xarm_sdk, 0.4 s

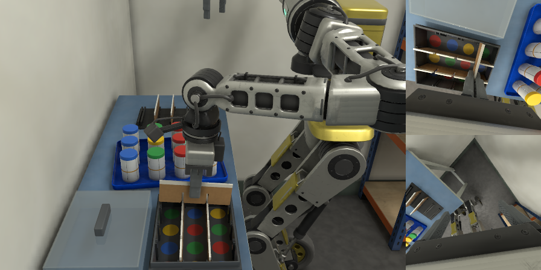R 331 -304 267, 0 0 -100, -34 -94 0, 110. L 282 471 85, 8 1 -100, 16 -99 1, 2. Base. Camera 191 1054 533, 11 -87 -48, -99 -13 1
right.set_servo_cartesian([330.9, -304.1, 267.2, 179.8, 0.1, -20.1])
right.set_gripper_position(850)
left.set_servo_cartesian([281.9, 471.3, 84.7, 179.6, -4.4, 9.2])
left.set_gripper_position(17)
base.move(0.0, 0.0, 0.0)

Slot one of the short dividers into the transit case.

left.set_servo_cartesian([281.8, 472.2, 75.4, 179.6, -4.4, 9.2])
left.set_gripper_position(0)
base.move(-0.2, 0.0, 0.0)
